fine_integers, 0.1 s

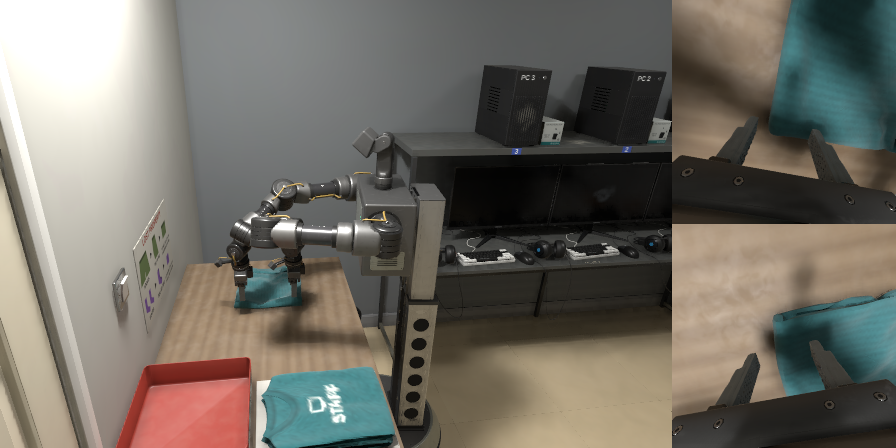R 582 7 83, 2 -13 -99, 14 -98 13, 64. L 383 -20 85, 2 -14 -99, 14 -98 15, 64. Base. Camera 271 1535 1025, -3 -92 -39, -100 3 2
58215,655,8255,30047,2080,142,6354,38330,-2002,8479,29884,2059,182,6368,0,0,0

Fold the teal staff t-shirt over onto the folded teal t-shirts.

57938,1086,7944,29953,1968,141,6354,37973,-1460,8160,29936,1869,95,6368,-2,0,-1
